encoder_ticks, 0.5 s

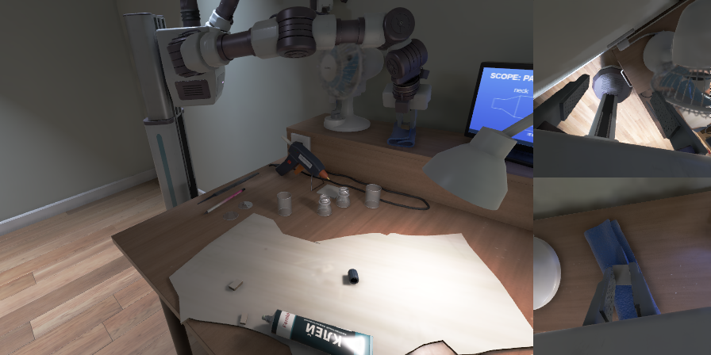R joints 100 32 -112 39 -60 38 55, 717 -311 156, 30 40 -87, 80 -60 0, 23. L joints 152 -10 -146 77 -28 72 -172, 514 -6 397, 0 0 -100, 0 -100 0, 104. Torso joints 635. Camera 324 -1165 428, -4 90 -44, 100 1 -7
3181,2410,777,2487,1362,2480,2673,23,3779,1940,387,2929,1732,2869,88,104,635

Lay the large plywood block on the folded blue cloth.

3166,2414,790,2495,1371,2466,2676,18,3778,1940,386,2929,1732,2870,88,104,635
